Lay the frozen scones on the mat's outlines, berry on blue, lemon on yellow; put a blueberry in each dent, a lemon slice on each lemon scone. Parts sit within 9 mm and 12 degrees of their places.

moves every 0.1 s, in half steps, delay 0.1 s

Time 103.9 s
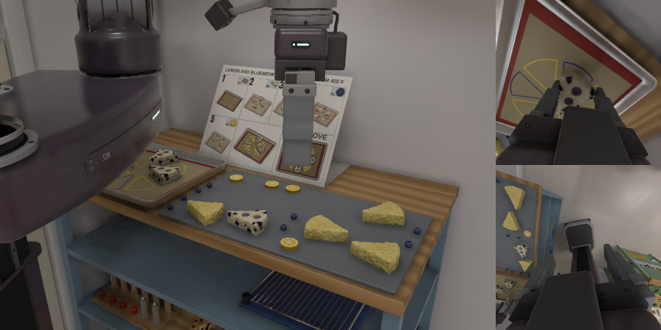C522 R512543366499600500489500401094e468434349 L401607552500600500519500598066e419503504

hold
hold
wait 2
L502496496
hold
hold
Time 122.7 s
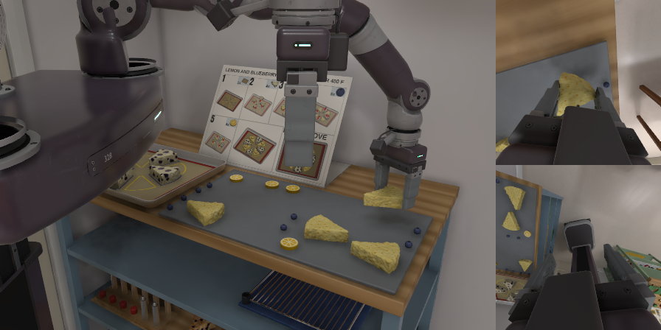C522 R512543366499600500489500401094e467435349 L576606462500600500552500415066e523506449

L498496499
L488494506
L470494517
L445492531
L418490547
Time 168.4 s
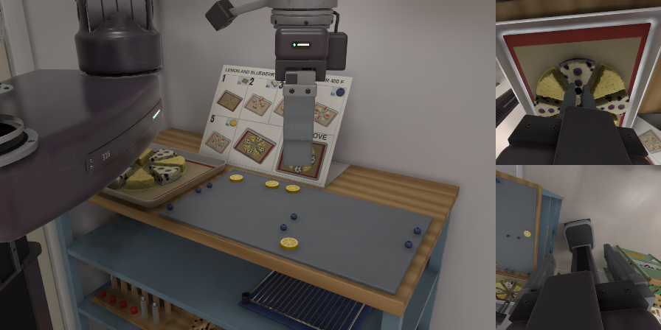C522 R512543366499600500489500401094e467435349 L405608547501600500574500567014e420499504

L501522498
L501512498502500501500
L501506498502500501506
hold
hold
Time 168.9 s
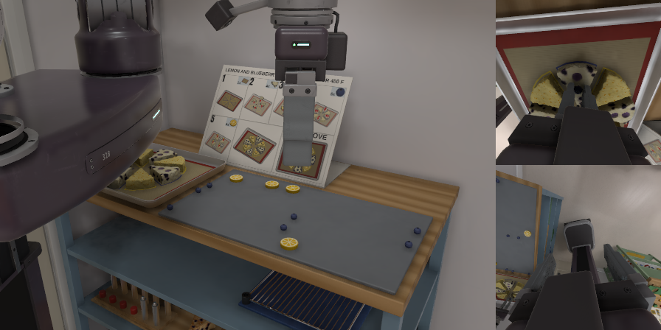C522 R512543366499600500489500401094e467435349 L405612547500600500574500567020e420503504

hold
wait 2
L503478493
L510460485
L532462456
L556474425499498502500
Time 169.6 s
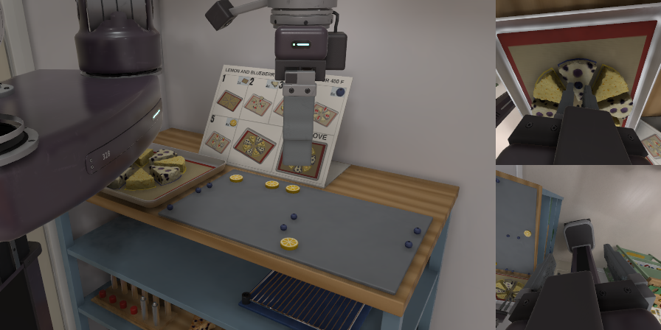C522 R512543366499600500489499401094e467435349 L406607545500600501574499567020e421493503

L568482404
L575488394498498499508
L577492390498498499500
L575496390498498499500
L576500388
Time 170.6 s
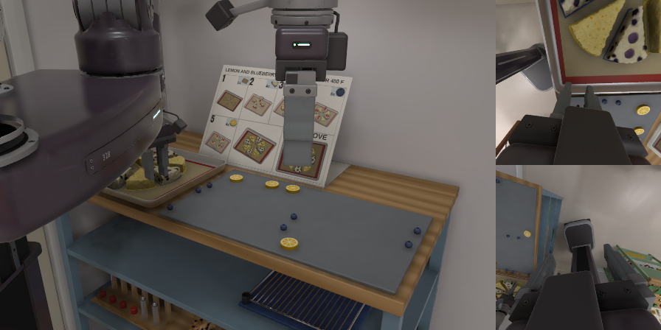C522 R512543366499600500489499401094e467435349 L445605488499600500572501569028e447479495

L535506437
L522502459
L510500478
L502500492501500498500
L499500497
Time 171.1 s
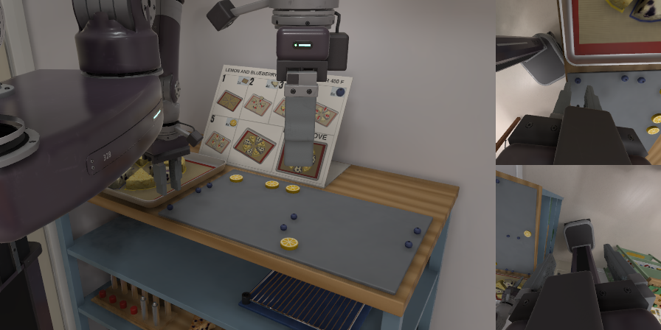C522 R512543366499600500489499401094e467435349 L452606476499600500572500570028e455482494

hold
hold
hold
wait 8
L496522498
L496542498
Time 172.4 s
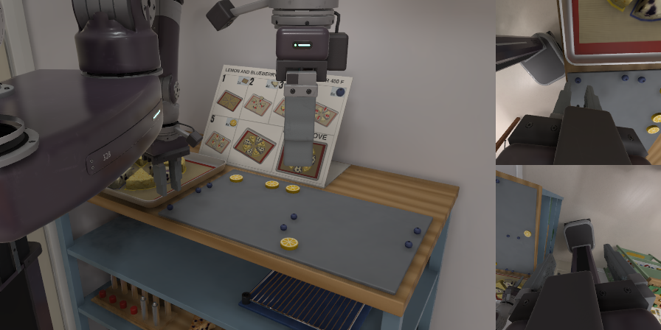C522 R512543366499600500489500401094e467435349 L452607476500600500572500570028e454485495

L496542498
L498530499
L499518497
L499510497500498500500
hold
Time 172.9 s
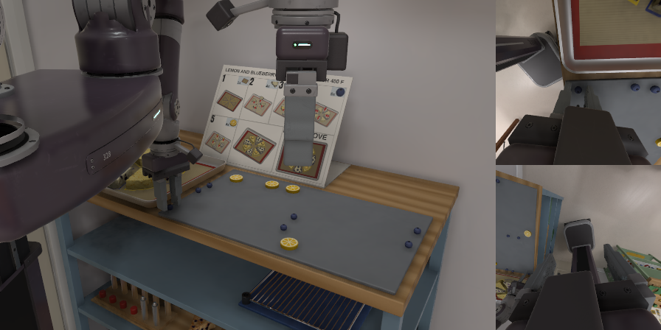C522 R512543366499600500489500401094e467435349 L452617476500600500572500570028e454493496

hold
L499498497500500500484
hold
hold
hold
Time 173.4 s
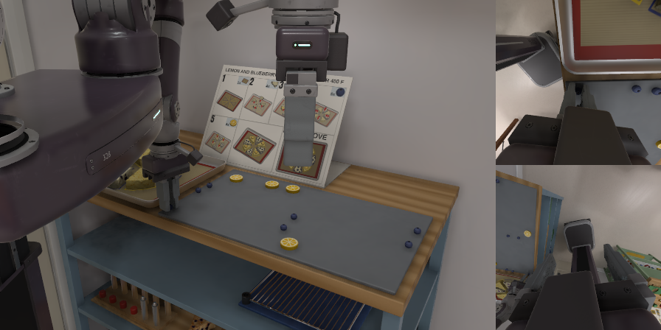C522 R512543366499600500489499401094e467435349 L452617476500600500571500570014e454493496

L500496500
L500482500500500500497
L499466497
L499456497
L500454500
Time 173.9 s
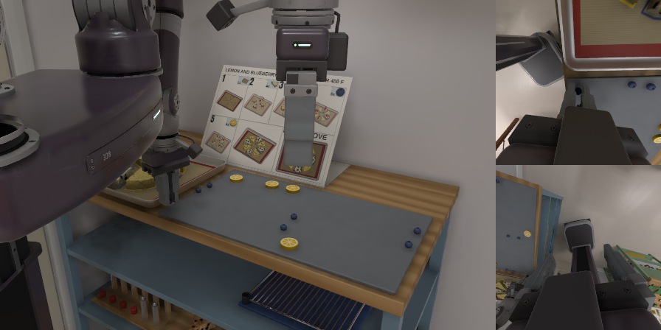C522 R512543366499600500489499401094e467435349 L452610476500600500571500570014e454487495

L500470500
hold
hold
hold
L488496516
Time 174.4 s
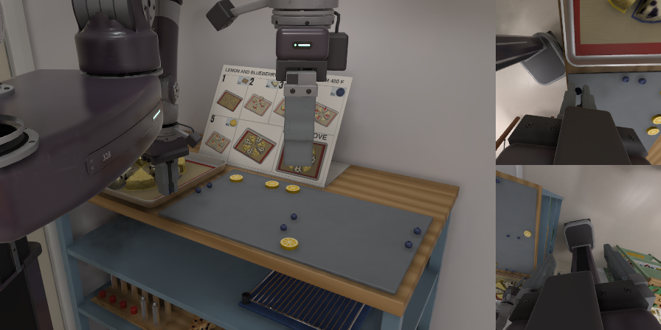C522 R512543367499600500489499401094e467435349 L452607476500600500571500570014e454483494

L475494539
L459490562500502500500
L444488584
L433488599
Re500502500 L428488605500502500500e439488515
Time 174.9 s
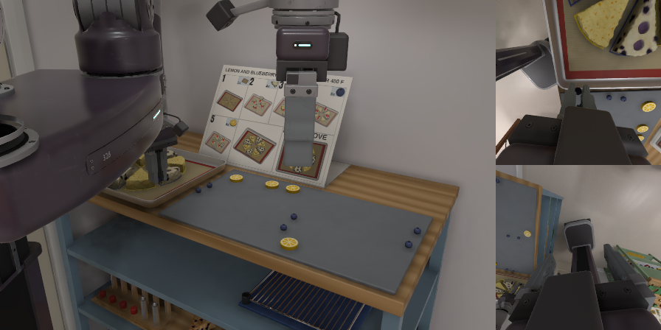C522 R512543366499600500489500401094e467435349 L439605496500600500572500570014e439478496

Re500504500 L427488607e445496522
L426490609502502501500e449506518
L425494606502502501500e456518514
L421496604502502501500
L421500604
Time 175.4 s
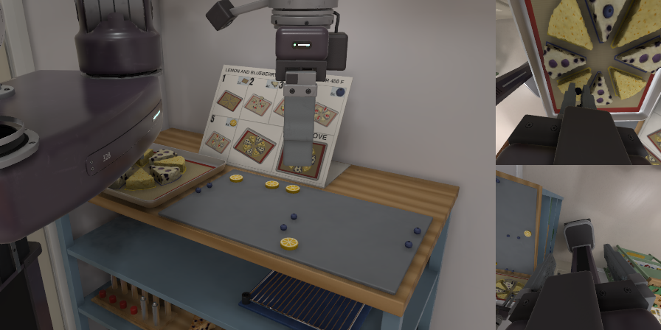C522 R512543366499600500489500401094e466436348 L418603525501600499573500568014e425481500

L422502602502502501500
L429504593
L438504579502502501500
L455504556
L475502534
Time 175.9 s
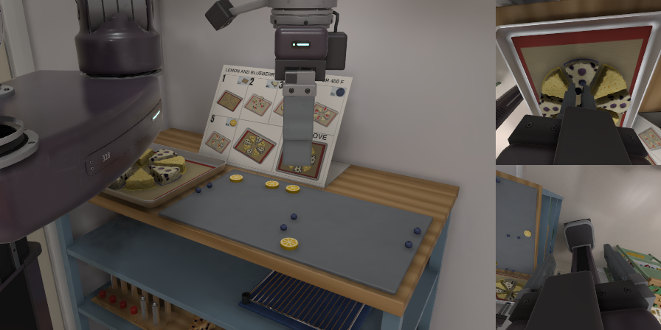C522 R512543367499600500489500401094e466436348 L400604548501600499574500567014e417497503

L490500517503502504500
L498498504
L501498498502500501500
L501498498
hold
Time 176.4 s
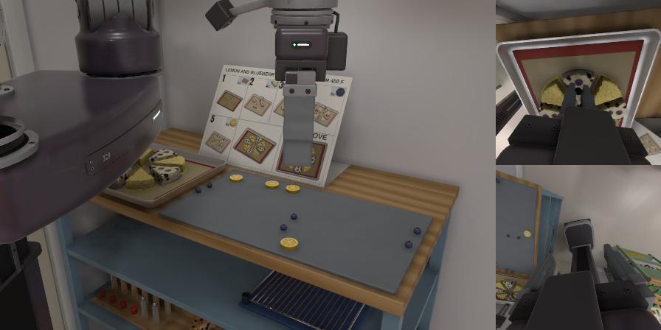C522 R512543366499600500489500401094e466436348 L399604551500600500575500567014e417499504

hold
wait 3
L503514499
L503532499
L503530499
L501520498
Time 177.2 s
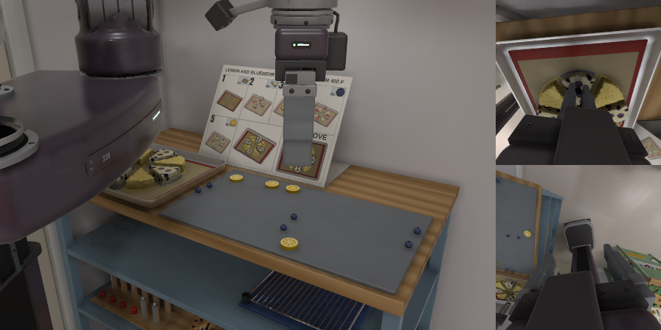C522 R512543366499600500489500401094e466436348 L399609551500600500575500567014e417504504

L501512498
L501506498500500500506
L502502496
hold
L501498498
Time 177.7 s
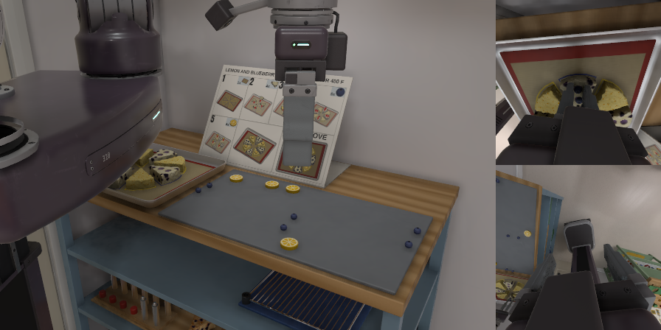C522 R512543366499600500489500401094e466436348 L399612551500600500575500567020e417507504

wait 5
L502496496
hold
hold
hold
L504478495
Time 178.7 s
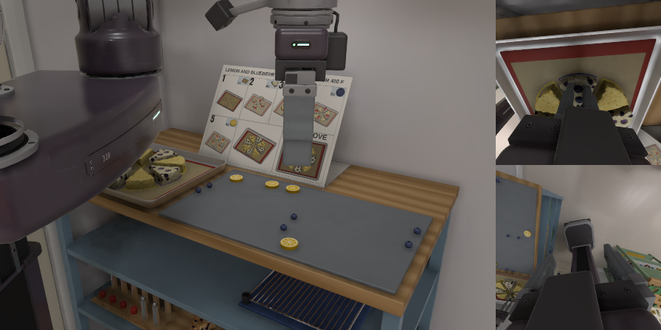C522 R512543366499600500489500401094e466436348 L399612551500600500575500567020e417506504

L515460492
L548460474
L581472455500498500500
L601482442500496500500
L610490433498498499508
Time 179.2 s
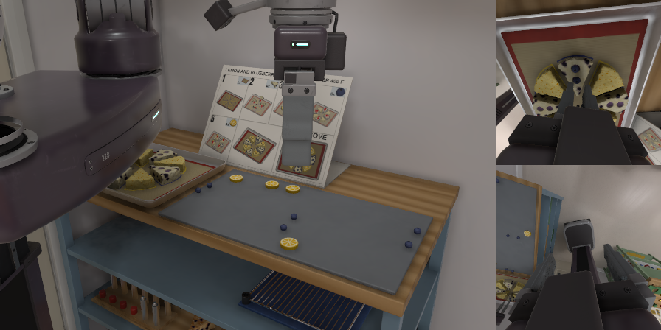C522 R512543366499600500489499401094e466436348 L412604544500600501574500567020e426489504

L610494426498498499500
L608496423
L605500419498498499500
L602504416
L600506412499498497500
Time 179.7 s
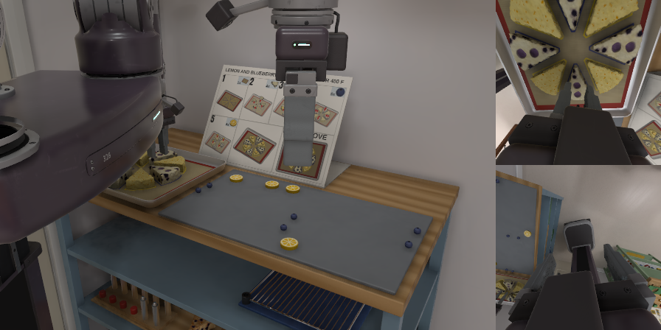C522 R512543366499600499489499401094e466436348 L441604524499600500573500569028e445480502

L593506412
Re500502500 L580506416500498500500e577498492
Re504496502 L566506427
L546506449498498499500
L529504467
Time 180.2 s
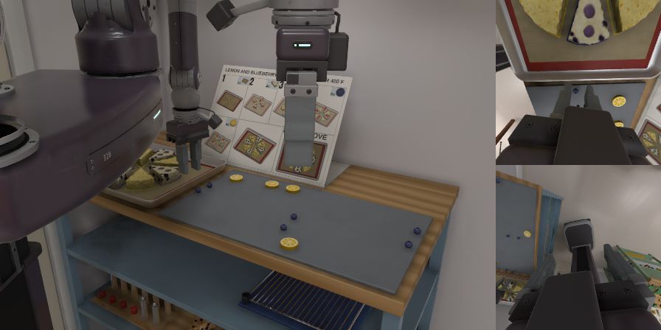C522 R512543366499600500489499401094e467435349 L464606502499600501572500570028e464479498

L513500482
hold
hold
hold
hold
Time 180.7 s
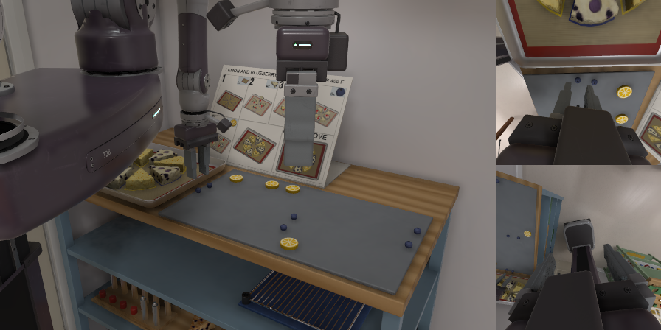C522 R512543366499600500489499401094e467435349 L466606499500600500571500570028e466479497

hold
hold
L496500498
hold
hold
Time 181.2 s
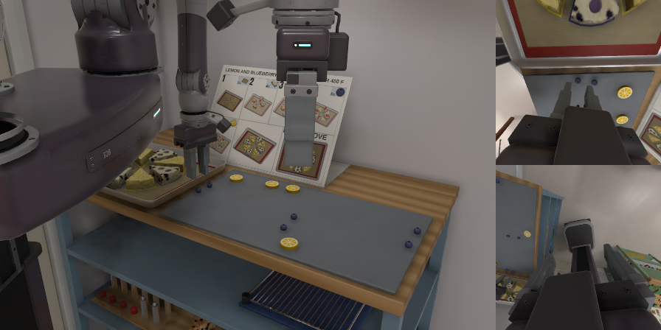C522 R512543366499600500489500401094e467435349 L466606499500600500571500570028e465480498

hold
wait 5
L499520497
L499542497
L498542499
Re500502500 L498530499e504532515
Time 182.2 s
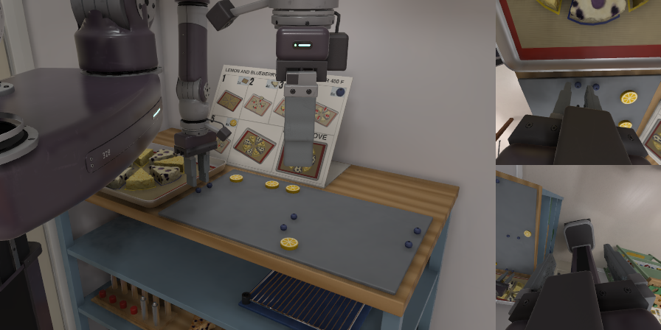C522 R512543366499600500489500401094e467435349 L466614499500600500571500570028e466487499

L499518497
L499510497
hold
hold
L499498497500500500484
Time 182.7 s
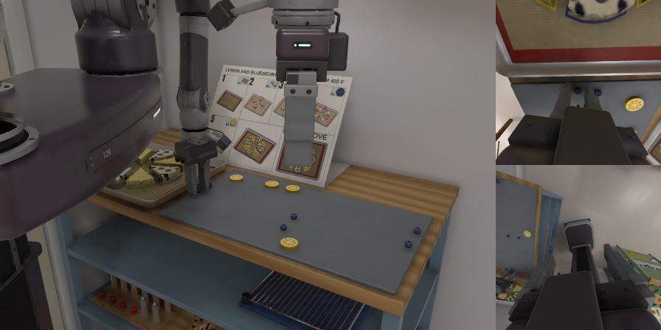C522 R512543366499600500489500401094e467435349 L466617499500600500571500570028e466490501

hold
hold
hold
L498496499
L498482499
L498466499
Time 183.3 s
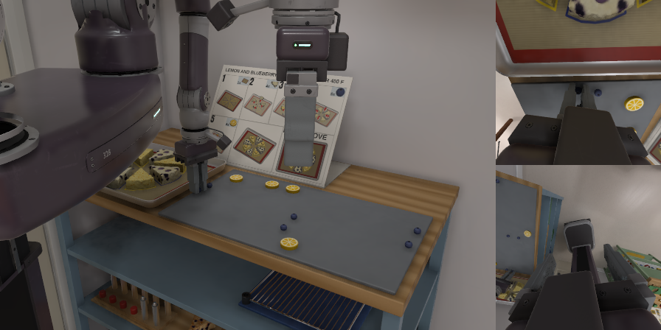C522 R512543366499600500489499401094e467436349 L466615499500600500571500570014e466488501

L499454497
L499452497
L501470498
L500490500500500500500
hold
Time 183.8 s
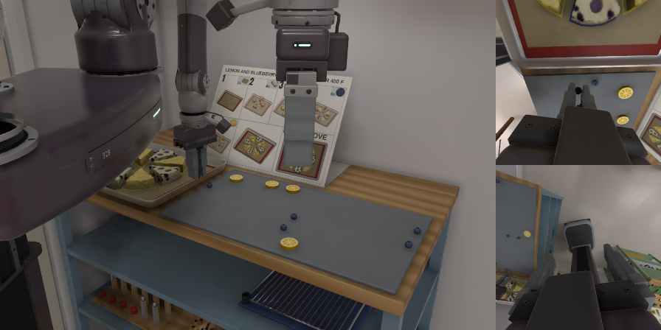C522 R512543366499600500489500401094e467436349 L466607499500600500571500570014e466480499

hold
L488496512
L475492526
L457490544500502500500
L441488558500504500500
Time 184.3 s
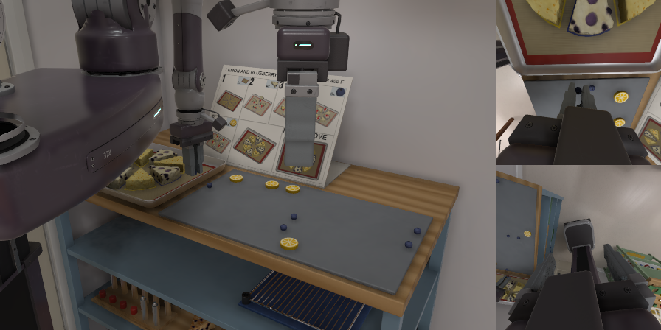C522 R512543366499600500489500401094e467436349 L461606505500600500572500570014e460479500

L428490567500504500500
L420492570500504500500
L423494563
L436498549502502501500
L453500533502502501500
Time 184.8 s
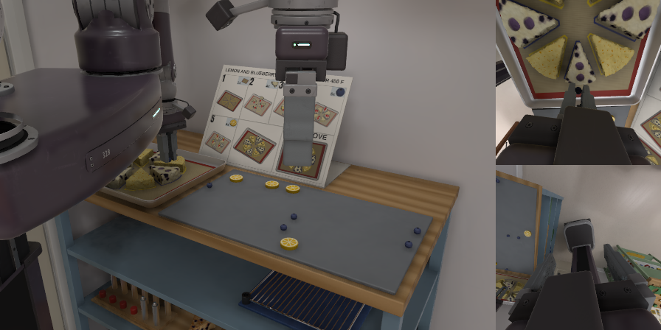C522 R512543366499600500489500401094e467435349 L441604523500600500574500567014e442480503

L471500519
L485498508
hold
hold
L501498498
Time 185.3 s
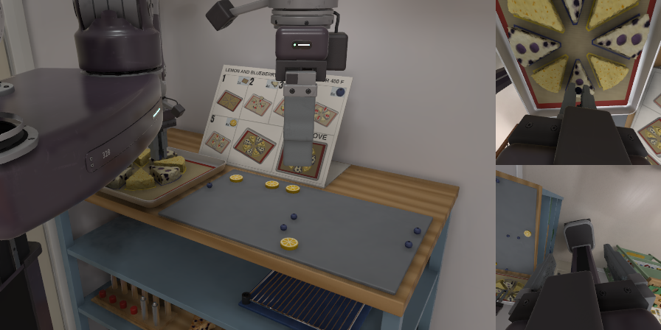C522 R512543366499600500489500401094e467435349 L437604526500600500574500567014e439481503

hold
hold
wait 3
L500516500500502500500
L501532503
L501530503
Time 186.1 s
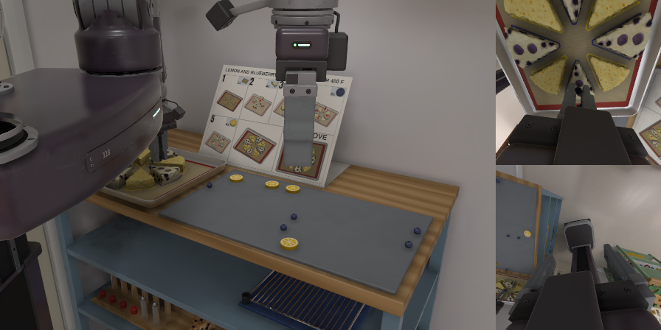C522 R512543366499600500489500401094e467436349 L437608526500600500575500566014e439485505

L500520500
L501512498
L501506498500500500506
L499502497
hold
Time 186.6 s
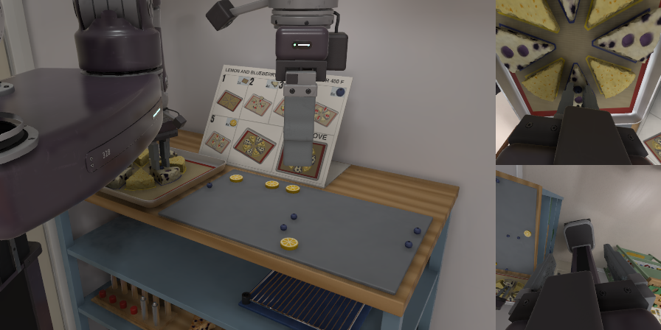C522 R512543366499600500489500401094e467435348 L437612526500600500575500566020e439488505

hold
hold
L501498498
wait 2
L504480497
L514462493
L545464480502498501500
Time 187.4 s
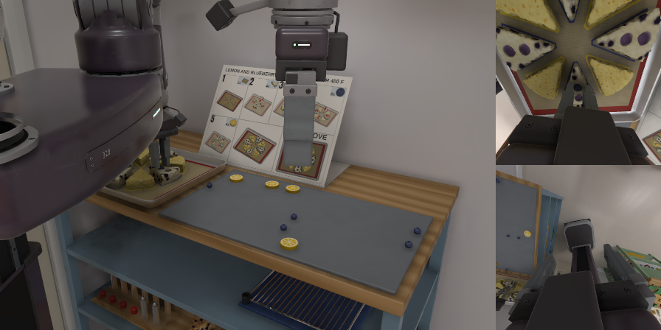C522 R512543366499600500489499401094e467435349 L439608526500600500575500566020e440484504

L580476463500496500500
L602488449500496500500
L605498442500496500508
L595502441
L578504444499498497500
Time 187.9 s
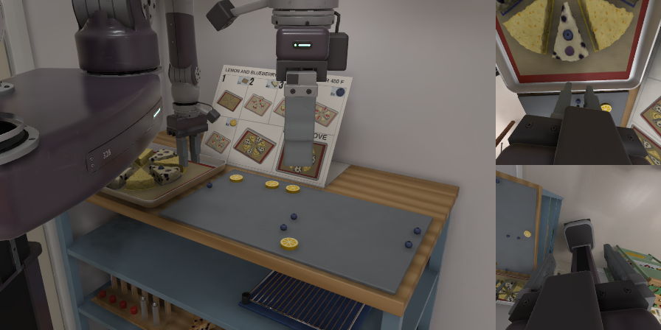C522 R512543366499600500489499401094e467435349 L464605513500600500573500569028e461480500

L552504456501496498500
L532504471500498500500
L515500487
L504498497
hold
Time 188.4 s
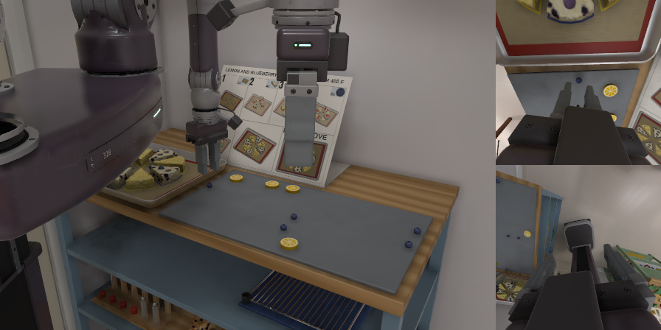C522 R512543366499600500489499401094e467435349 L472606506500600500572500570028e470480498

hold
hold
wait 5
L498520499
Re500502500 L498542499e500544500
Re502502501 L500542500e498546495
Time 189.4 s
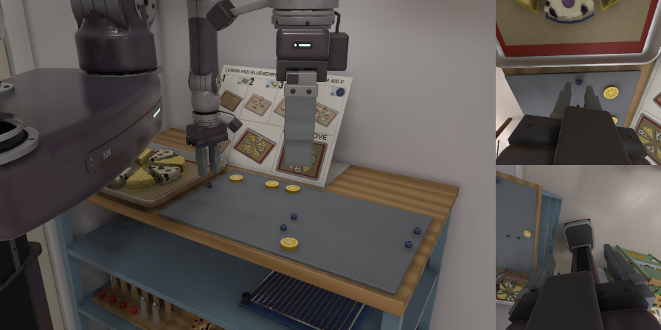C522 R512543366499600500489500401094e467436349 L472611506500600500572500570028e469485498

L498530499e499532497
Re502498501 L499518497e498522499
L499510497
hold
L499500497
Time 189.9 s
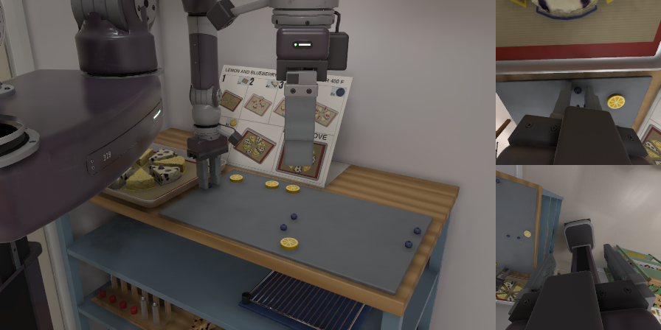C522 R512543366499600500489500401094e467435349 L472617506500600500572500570028e469490498

L498498499500500500484
hold
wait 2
L499496497500500500497
L499482497
L501466498
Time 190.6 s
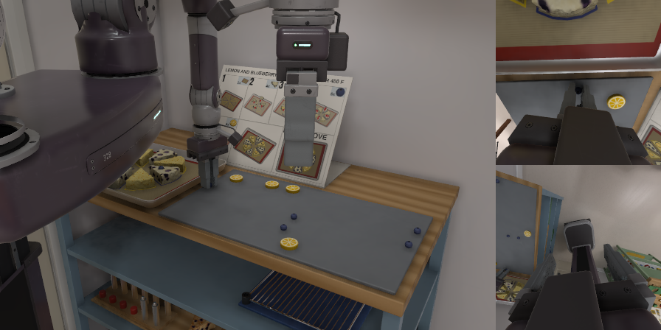C522 R512543366499600500489499401094e467435349 L472616506500600500572500570014e469489498

L499454497
L498452499e495458487
L498470499e496476489
Le500494496
L499498497
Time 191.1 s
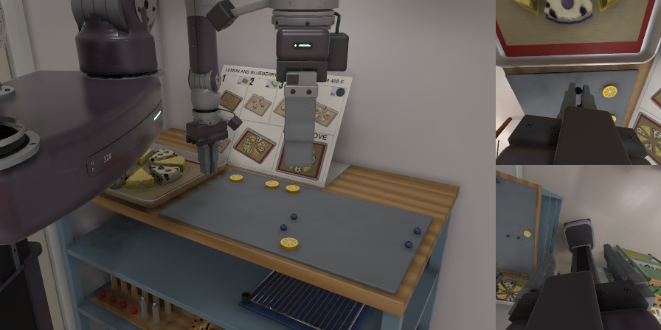C522 R512543366499600500489500401094e467436348 L472606506500600500572500570014e468481495

hold
hold
L481494511
L459490525500502500500
L434488541501504498500
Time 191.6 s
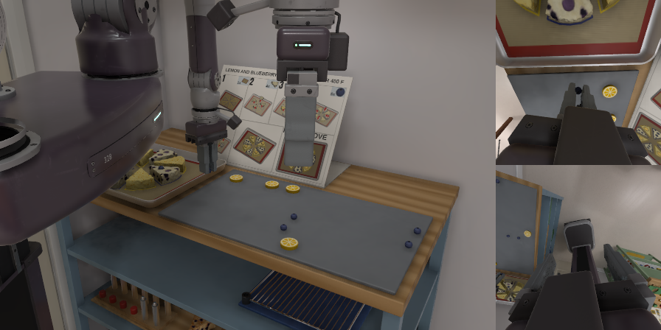C522 R512543366499600500489500401094e467436348 L470606508500600500572500570014e465480497

L411488551
L403492549500504500500
L408496540
L430498526501502503500
L456498514501502503500
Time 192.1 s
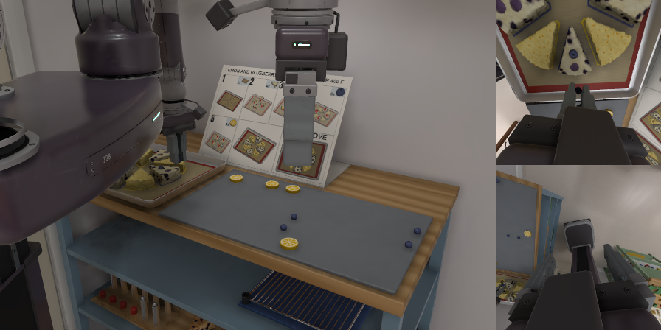C522 R512543366499600500489500401094e467436348 L447604521501600500574500567014e445481500

L480498506
L494498499
hold
hold
hold
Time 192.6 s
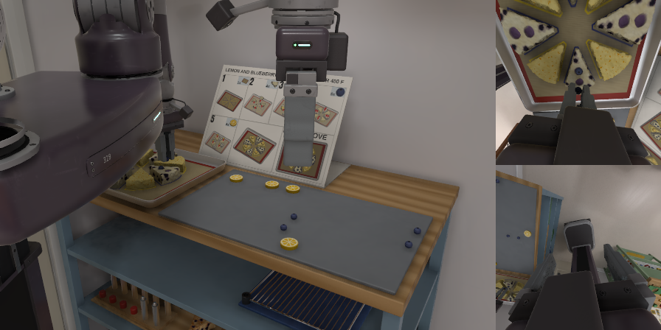C522 R512543366499600500489500401094e467436348 L443604522500600500575500567014e443481500

hold
hold
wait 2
L500516500
L501532503
L502530501
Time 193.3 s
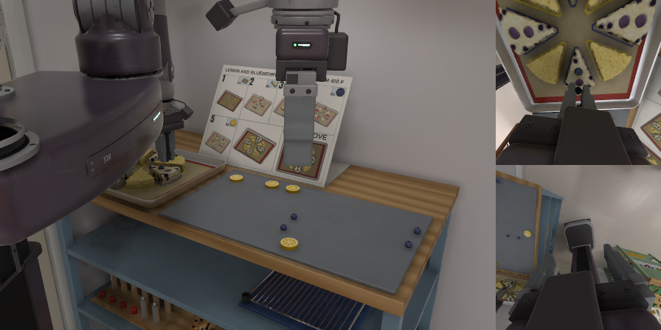C522 R512543366499600500489500401094e467436348 L443607522500600500574500567014e443484502

L501522498
L501512498
L499506497503500499506
hold
L499500497500500500500
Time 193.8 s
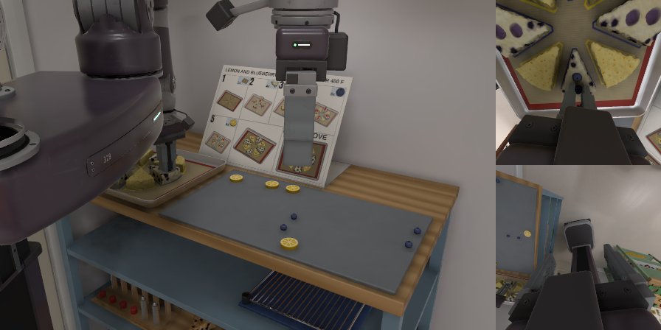C522 R512543366499600500489500401094e467436348 L443612523500600501574499567020e443488502

hold
hold
hold
hold
L503478499500502500500
L512462499500504500500
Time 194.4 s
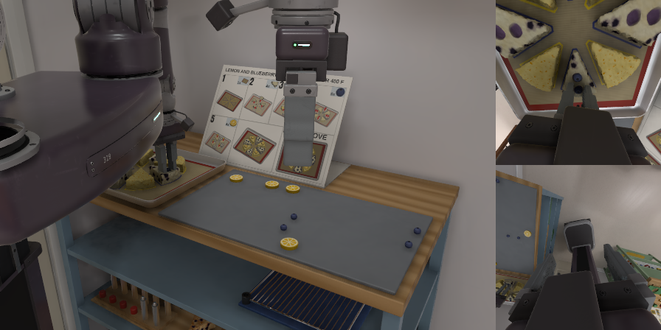C522 R512543366499600500489499401094e467436348 L443611522500600500575500566020e444486502

L545464495500514500500
L582474490500526500500
L604482481500534500500
L614488470500536500508
L616492462500534500500
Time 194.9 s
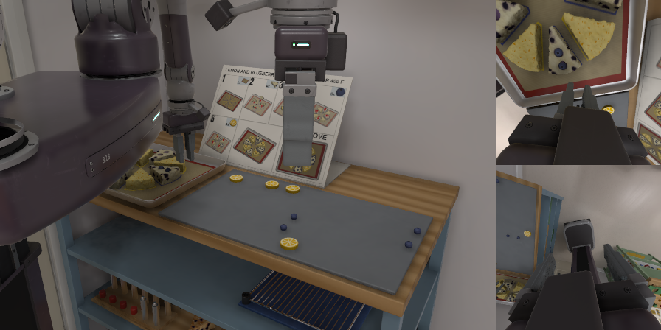C522 R512543366499600500489499401094e467436348 L462604520499600501587500549022e461480498

L614494452499532497500
L608494441499532497500
L603496434498532499500
L599500428498530499500
L595502421499528497500
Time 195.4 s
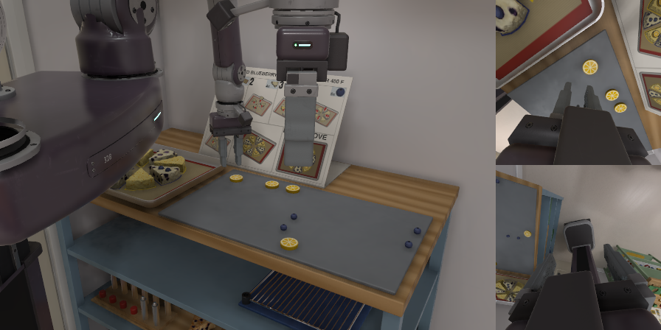C522 R512543366499600500489499401094e467436348 L492603505499600500598501521028e485479487

L588502413499530497500
L582502408499532497500
L573504402499532497500
L566506399500532500500
L552508405500530500500
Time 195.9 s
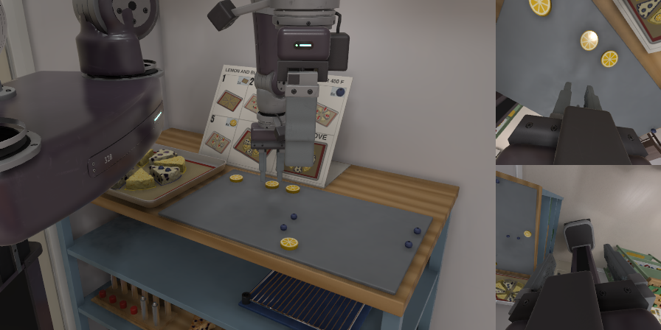C522 R512543366499600500489499401094e467436348 L515604480500600501600500492028e504479468

L537508418498526499500
L522506440499518497500
L510502460499512497500
L504500478
hold
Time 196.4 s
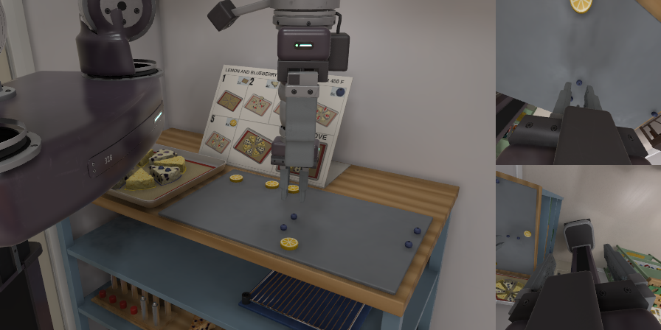C522 R512543366499600500489499401094e466436349 L523606464500600501596500474028e510481457

hold
hold
hold
hold
hold
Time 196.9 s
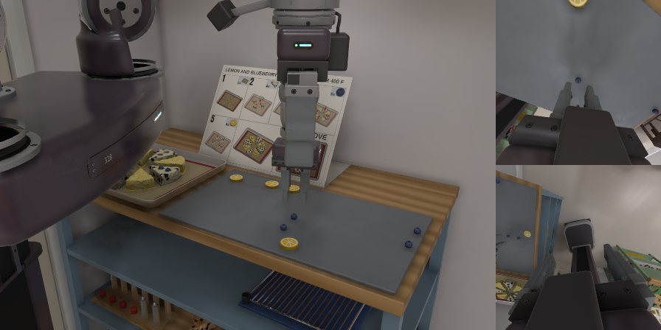C522 R512543366499600500489500401094e466436349 L523606463500600500596500474028e510481457

hold
hold
L498520499500502500500
L498542499
L500542500500500500500
L498532499
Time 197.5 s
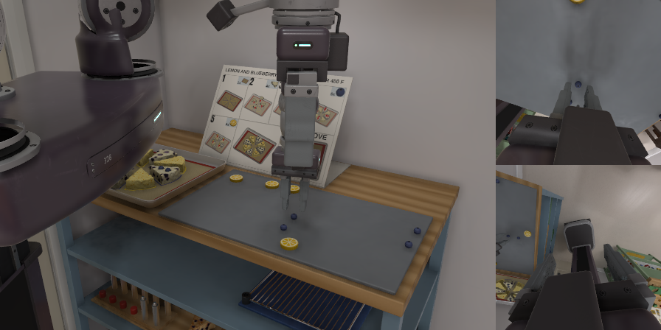C522 R512543366499600500489500401094e466436349 L523613463500600500596500473028e511488458

L498520499
L498508499
hold
hold
L498498499500500500484
